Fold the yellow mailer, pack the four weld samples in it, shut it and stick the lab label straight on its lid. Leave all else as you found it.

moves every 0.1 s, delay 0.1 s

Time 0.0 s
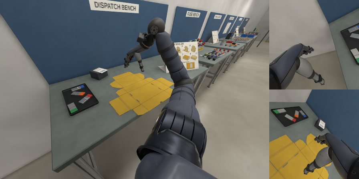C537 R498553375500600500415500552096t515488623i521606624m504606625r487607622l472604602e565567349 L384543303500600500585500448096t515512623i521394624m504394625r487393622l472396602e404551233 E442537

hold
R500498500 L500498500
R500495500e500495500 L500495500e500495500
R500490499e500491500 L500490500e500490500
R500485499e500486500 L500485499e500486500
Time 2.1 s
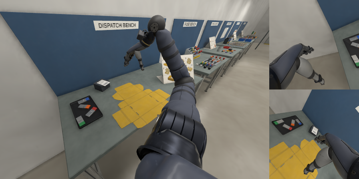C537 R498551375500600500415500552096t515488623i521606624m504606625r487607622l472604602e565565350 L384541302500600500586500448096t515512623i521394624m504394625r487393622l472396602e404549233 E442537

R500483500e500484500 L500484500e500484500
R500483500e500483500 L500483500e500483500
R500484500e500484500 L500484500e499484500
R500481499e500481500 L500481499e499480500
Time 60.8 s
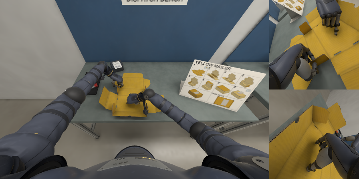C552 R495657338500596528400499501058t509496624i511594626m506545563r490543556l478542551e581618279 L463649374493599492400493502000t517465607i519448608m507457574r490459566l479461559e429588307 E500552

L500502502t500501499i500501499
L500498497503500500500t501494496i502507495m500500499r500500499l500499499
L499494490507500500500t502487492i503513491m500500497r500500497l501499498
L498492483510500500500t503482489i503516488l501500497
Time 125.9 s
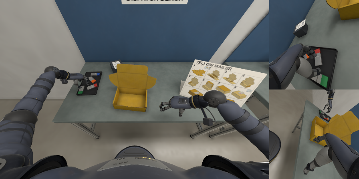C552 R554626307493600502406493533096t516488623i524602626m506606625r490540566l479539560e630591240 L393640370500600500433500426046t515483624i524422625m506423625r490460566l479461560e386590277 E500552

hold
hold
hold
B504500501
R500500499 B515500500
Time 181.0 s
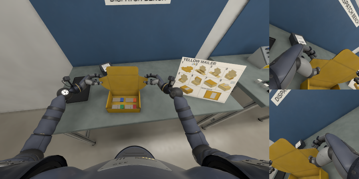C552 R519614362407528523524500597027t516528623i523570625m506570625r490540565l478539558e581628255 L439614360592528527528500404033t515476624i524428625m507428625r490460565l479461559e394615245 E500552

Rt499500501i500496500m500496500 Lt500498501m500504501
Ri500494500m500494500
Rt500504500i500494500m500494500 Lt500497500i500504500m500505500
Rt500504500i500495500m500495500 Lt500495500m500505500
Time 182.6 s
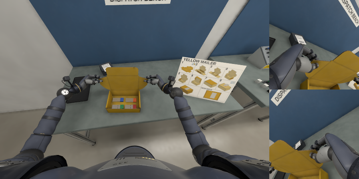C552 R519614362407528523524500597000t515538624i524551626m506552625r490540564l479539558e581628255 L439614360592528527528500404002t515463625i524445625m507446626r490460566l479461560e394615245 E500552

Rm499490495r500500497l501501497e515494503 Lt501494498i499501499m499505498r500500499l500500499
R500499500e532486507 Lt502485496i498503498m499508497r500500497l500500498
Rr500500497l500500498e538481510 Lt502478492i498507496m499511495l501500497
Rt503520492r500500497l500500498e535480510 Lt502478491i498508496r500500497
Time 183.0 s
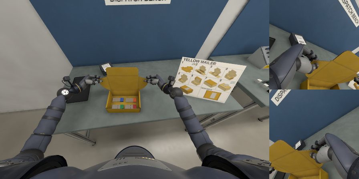C552 R519614362407528523524500597000t515538624i524551626m505551625r490540561l479540554e592623258 L439614360592528527528500404000t515461624i523447625m506447626r490460564l478461558e394615245 E500552

Re531479511 Lt502480492i498509496m499512494r500500497l501499497
Re528479511 Lm498512494r500500497
Rr500501498l500501499e524479511 Lr500500497l500500498
Re520480511 Lr500500497l500500498
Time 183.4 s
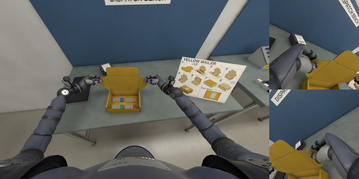C552 R519614362407528523524500597000t515538624i524551626m505551625r490540558l479540553e604613263 L439614360592528527528500404000t515460624i523447625m507447626r490460561l479460555e394615245 E500552

Re518481510
Rr499501499l500501499e515482510 Lr500499497l500499498
Re513483509
Re511484509
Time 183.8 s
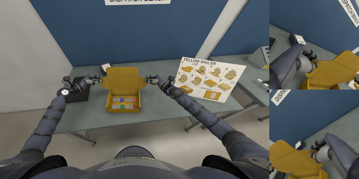C552 R519614362407528523524500597000t515538624i524551626m505551625r490541557l478541551e610606267 L439614360592528527528500404000t515460624i523447625m506447626r490459558l479460553e394615245 E500552

Rr500502499e510485508 Lr499499499l500499499
R500500499500501500500e507489506 L500500499500499499500
R498500494501507500500e495511491 L500501495500493499500
R497500489501514501500 L502501490500485500500r500498499
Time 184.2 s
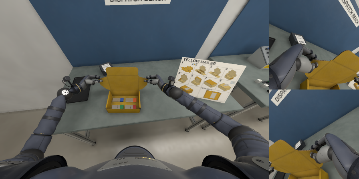C552 R519614362407528525526500597000t515538624i524551626m505551625r490543556l478542551e612604268 L439614360592527529530500405000t515460624i523447625m506447626r490459557l478459552e394615243 E500552

R496500486500518501500 L504500485500482500500e515514472
R495500486500519501500 L505500485501482499500e538528472
R493500486500519501500 L507500487501481498500
R491501486500519501500 L511500486500481499500
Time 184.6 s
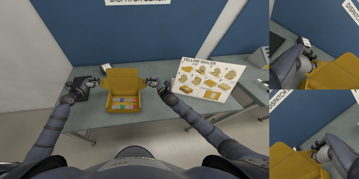C552 R519614358417527549550499586000t514539624i524551626m505552625r490543556l478542551e598621254 L439614356581526552554501416000t514459624i523447625m506447626r490457556l478459551e408625232 E500552

R488501484500519501500 L513500485500481499500
R487501483500519501500 L514500485500482499500t502482493m499514493e570516481
R491501489500512501500 L510500491500488500500e542507489
R495501497500504500500
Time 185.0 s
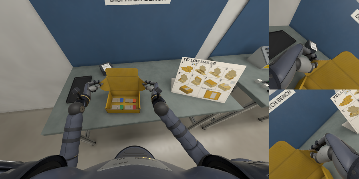C552 R516614352433526569572500570000t515539624i524551626m505551625r490543556l478542551e577631243 L443614350564526572575500433000t515459624i523447625m508447626r490457556l478459551e434632224 E500552

R497501501
hold
Rt502519492i497487495
R497501498500500500500t502518493i497488495m500492495 L503500498500500499500t501482493i499506498m496511494l500500499
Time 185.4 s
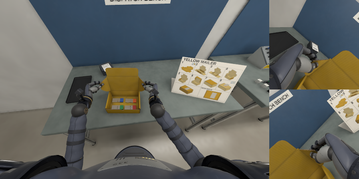C552 R516614352434526571573499568000t515539624i524551626m505551625r490543556l478542551e576631243 L443614350563526573576500435000t515460624i523447625m509448626r490457556l478459551e435632224 E500552

R490502493500504500500t501515495i497489496m501493496e488502497 L511501493500496500500t501485494i499505498m496510494e523501492
R481503487499509500500t501513495i496490496m501494497e477504496 L519503488500491500500t501488495m497509495e543500485
R475504487499510501500t500512496i497491496m500496498e472504499 L524504488499490500500t501489496i500504498m500508496e550497485
R473505490500508500500t500511496m499497499e476503505 L525505491499491500500t500489496i500503499m500507497e546495487
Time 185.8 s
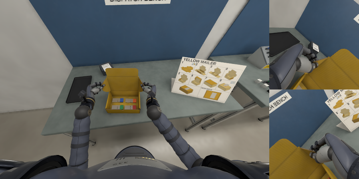C552 R511614349441526577579500561000t516537624i524551626m507551624r490543556l478542551e568632242 L447614347556525579582501442000t515461624i523446625m505447625r490457556l478459551e450632220 E500552

R480508489498504499500i497492497m499498499e492501505 L519509489498495500500t500489496e524495484
R488514483496500499500t499512496e507499501 L511514484497500500500t498490497i499504499e499496478
R492518480496498498500t499512496m500494497e512499493 L507518481496502501500t498490497e486496476
R494520481495498497500t500511497e508500487 L505520481495502502500m500511495e482495477
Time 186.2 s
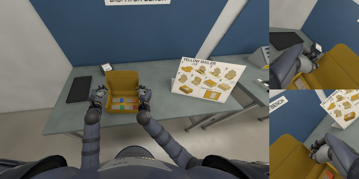C552 R507617342448527581584500554005t515536624i525556627m506555626r490543556l478542551e569632241 L452617341549528583586501449006t515463625i525442626m506443628r490457556l478459550e454630211 E500552

R495522483494497497500t501510497e505500486 L504522484495502502500e481495479
R496524485494497497500e505500486 L503523486495502502500t501490497e481495482
R498525486495498497500m499493497e507499488 L501524487495502502500e479495485
R500525488495498498500 L499523489496502502500e479495487
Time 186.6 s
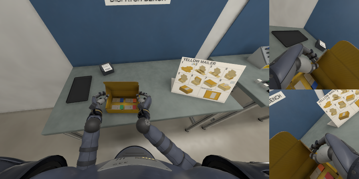C552 R507625335449533579584499555005t514535624i524556627m507555626r490543556l478542551e571632235 L452625333548534581586501449006t514463625i525441626m507443627r490457556l478459550e448627203 E500552

R499517493 L499516494497502501500
Lt502490497i498508497
Rt503510497
hold
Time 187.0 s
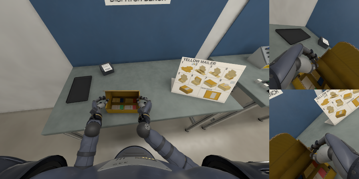C552 R508630332449536578584499555004t514535624i524555627m507554626r490543556l478542551e573632233 L451630331548537580586500448005t514463625i524443626m507444627r490457556l478459550e445626200 E500552

Rt503508498i498490497m499496499
Rt501503499i499496499m500498499
Rt500499500i500501500m500501500
R498503500t499498500i500504501m500502500
Rt499498500i500504500m500504500
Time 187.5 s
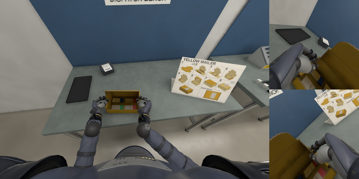C552 R508630332448536578583500555008t514533625i524557628m507555626r490543556l478542551e573632233 L451630331548537580586500448005t514464625i524443626m507444627r490457556l478459550e445626200 E500552

Rt500497500i500504500m500505500
Rt501490500i499513498m500512500r500499502l500499501
Rt501493499i500514496r500498506l501498505 Lt503490497
Rt501497499i499512495m499506499r500499505l500499504
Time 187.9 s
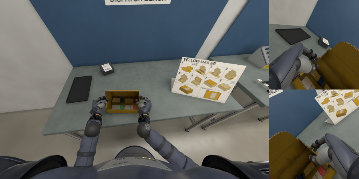C552 R508631332448537577583500556026t514526624i524567626m507566626r490542558l478540553e573632233 L452630331548537579585500448003t515463625i524444625m507445626r490457556l478459550e445626200 E500552

Rt501501500i500506497r500499503l500499503 Lt502490497
R500501498i500498501r500498504l500500502
R500501485i500495501
R502500470i500503501m500501500r500500504l501499504 Lt500490497
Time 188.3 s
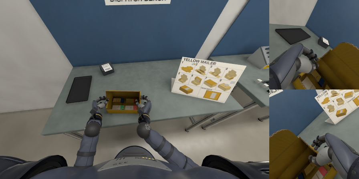C552 R508631329448537577583500556027t515527624i524570625m506567625r490539564l478540557e574632231 L452630330548537579585500448003t516463625i524444625m507446626r490457556l478459550e445626200 E500552

R518497472t500499500i500498500r500500502l501499503
R536494484500500499500t500496500i500501501m500504501r500501501l500500502e538488485
R538489497497496496500m500503500e543486501
R529484506493492492500t500496500i500502500m500504500e538487514
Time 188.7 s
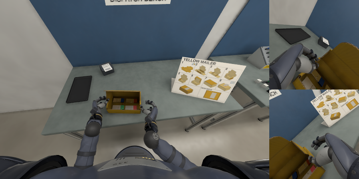C552 R519628321447540575581499558032t515524624i524571626m506570625r490540566l478539559e587627225 L452630331548537579585500448003t516463625i524444625m507446626r490457556l478459550e445626201 E500552

R516482511491489490500t500497500i500502500m500503500l501500500e527491526 L500501500
R505483513491488488500i500502500e518494534
R499485517491488488500t500496500i500503500m500503500e510495541
R498487520490488488500t500497500
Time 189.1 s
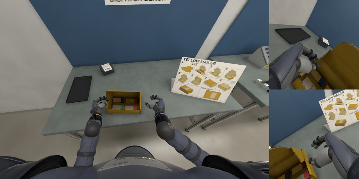C552 R523622326444558559569495572038t515520624i524573626m506573625r490540566l479539559e596624239 L452631331548537579585500448003t516463625i524444625m507446626r490457556l478459550e445626200 E500552

R499485519490488488500t500495500i500504500m500504500
R500481518490488488500t500498500
R500479514490488488500t500496500i500505500m500505500
R501477510491488488500t500498500i500502500m500502500
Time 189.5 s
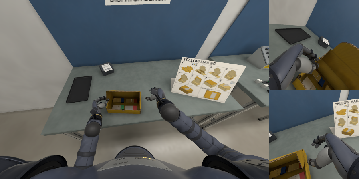C552 R523615333448576539554494584046t515516624i524578626m506578625r490540566l479539559e597620259 L452631330548537579585500448003t516463625i524445625m507446626r490457556l478459550e445626200 E500552

R500476504491488488500t500495500i500505500m500505500e501481544 Lt499490497i499504499
R499475500490488488500t500497500i500502500m500502500
R495478502490488488500t500494500i500506500m500506500
R489481506491488488500t500497500i500502500m500502500
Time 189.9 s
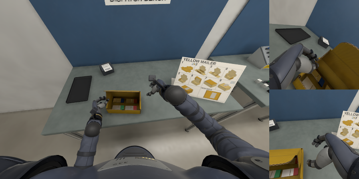C552 R523605334458589519537498593056t515512624i524582626m506582625r490540566l479539559e594611278 L452631331548537579585500448003t515463625i524444625m507446626r490457556l478459550e445626200 E500552

R482485512491488488500t500493500i500506500m500506500
R476487516491488488500t500497500i500503500m500503500
R470489519492488488500t501493500i500507500m500507500e474468543
R465490520493487487500t501497500i500503500m500503500e477458543
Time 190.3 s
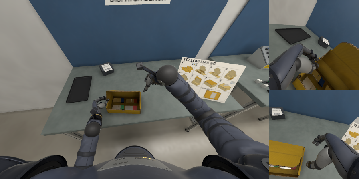C552 R513599339473596500519505598067t515506625i524588626m506588625r490540566l479539559e583600297 L452631330548537579585500448003t515463625i524444625m507446626r490457556l478459550e445626200 E500552

R464491520493488487500t500492500i500507500m500507500e476454539
R463492519492488488500t500496500i500503500m500503500e473453534
R458494517492489489500t500493500i500507500m500508500e468452530
R452496513493491491500t500496500i500504500m500504500e462451525
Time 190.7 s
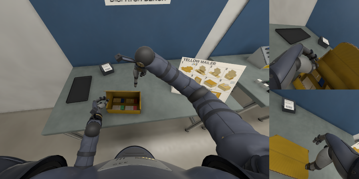C552 R497596347494599485503515599081t515499625i524595626m507595626r490540566l479539559e570579312 L451631330548537579585500448003t515463625i524444625m507446626r490457556l478459550e445626200 E500552

R448502506495494495500t500495500i500505500m500505500e461457517
R446507498496498498500t500496500i500504500m500504500e460465510
R446510494496500500500e459471505
R448510493497500501500e459474501
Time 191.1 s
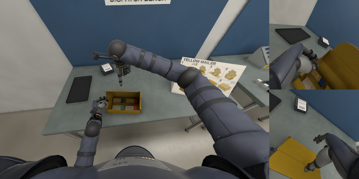C552 R474598346502597477499523597094t515492624i524601626m507601626r490540566l479539559e551563317 L452631330548537579585500448003t515463625i524445625m507446626r490457556l478459550e445626200 E500552

R466506496e474483499
Re492492500
R500501500500501502500
hold
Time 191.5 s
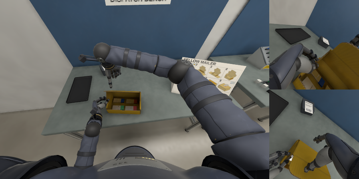C552 R466600345501597476499524597094t515492624i524601626m507601626r490540566l479539559e545557317 L452631331548537579585500448003t515463625i524445625m507446626r490457556l478459550e446626200 E500552

R500501499
R502506492500502500500e504498501
R505512485500503500500e510498501
R505515481500502500500e509497501 Lt500491497m499507497l501500501
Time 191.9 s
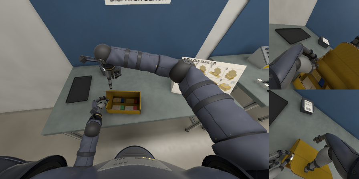C552 R467602342500597476501524597094t515492624i524601626m507601626r490540566l479539559e547557318 L452631330549537579585500448003t515463625i524445625m507446626r490457556l478459550e445626200 E500552

R502518480500501500500e506502500 Lt500492498i499503499m499506497
R500522481503501500500e503507500 Lr500501501
R499525484508500500500e501511499 Lt501492498i500502499m500505498r500501502l500500501
R500527488509500499500e501511499 Lt503490497
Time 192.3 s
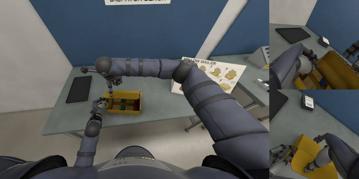C552 R467611334499598481503519598095t516491624i524601626m507601626r490540566l479539559e548559318 L452631330549538579585500448003t512465625i523446625m506447626r490458557l478459551e445626200 E500552

R500525492509500499500t498501500e497512498 Lt504489497
R500517495e499508499 Lt504488497i500502500m499505498r500500499
R500508498503499500500t498502500e501502500 Ll501500499
Re501501500 Li499503499r500499499
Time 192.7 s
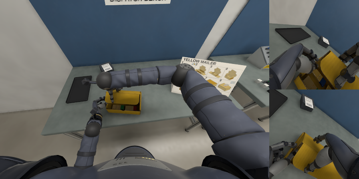C552 R467617332499599489503511599095t514491624i524601626m507601626r490540566l479539559e548561317 L452631330548538579585500448003t513464625i524445625m506447626r490458557l478459552e445626200 E500552

R500500500 Lr500499499
R500491502497500500500
R500481504493500500500t500502501
R501484504495500500500
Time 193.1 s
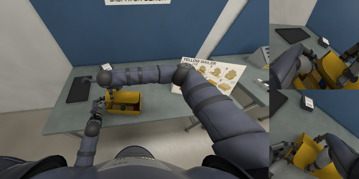C552 R467613333499599484503516599095t514491624i524601626m507601626r490540566l479539559e548560317 L452631331548537579585500448002t514463625i524445625m506447626r490457556l479459551e445626200 E500552

hold
Rt500504501
hold
Lt501491498m500505498
Lt500497499i500501500m500502499
Rt501503501 Lt500501500i500499500m500499500
Lt500502500i500498500m500498500
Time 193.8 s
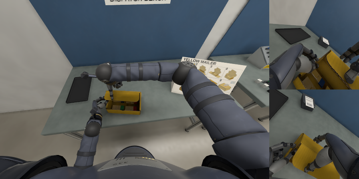C552 R467612333499598482503518598094t515492624i524601626m507601626r490540566l479539559e548560318 L452631331548537579585500448004t515464625i524444626m506447626r490457556l479459551e445626200 E500552

Lt500503500i500497500m500496500
Lt500504500i500496500m500496500
Lt500509499i500489500m500488499r500500503l500502502
Li500492500r500502506l500502505
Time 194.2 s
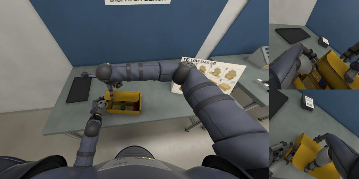C552 R467612333499598482503518598094t515493624i524601626m507601626r490540566l479539559e549560318 L452631330549537579585500447015t515469625i524439625m506440626r490457557l478459551e444626200 E500552

Lt500505499r500501504l501502505
Rt501503500 Lr500503504l500500502
L500500499t501500500i500499500r500502504l500500502
L499500485e494492485
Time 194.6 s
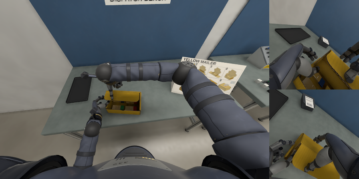C552 R467612333499598482503518598093t515493624i524601626m507601626r490540566l479539559e548560318 L452631330549537579585500447026t515474624i524433625m506433625r490460563l478461556e444626200 E500552

Rt500502500 L496500471i500499500m500499500l501501502e484484470
L482499473i500499500r500499502l501500502e463482475
Rt500501501 L467497485500501500500t500503500i500497500m500497500e445484488
L463497500499506501500i500496500m500497500e429483504
